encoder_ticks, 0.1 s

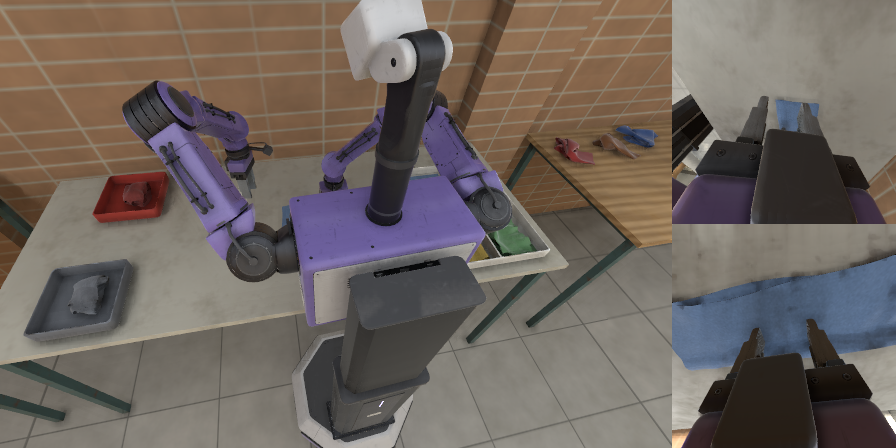R joints 118 -6 34 92 -34 -46 76, 462 -9 827, 0 0 -100, -5 -100 0, 62. L joints 144 25 12 102 -11 -69 109, 473 271 965, -17 -5 -98, 94 -29 -15, 44. Torso joints 754. Base. Camera -306 190 1667, 63 -17 -76, -23 -97 3
3387,1977,2438,3092,1659,1524,2914,62,3687,2333,2189,3209,1926,1268,3287,44,754,0,0,2048

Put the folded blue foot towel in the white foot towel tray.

3371,1968,2428,3082,1651,1540,2912,62,3687,2333,2189,3209,1926,1268,3287,44,754,0,0,2048
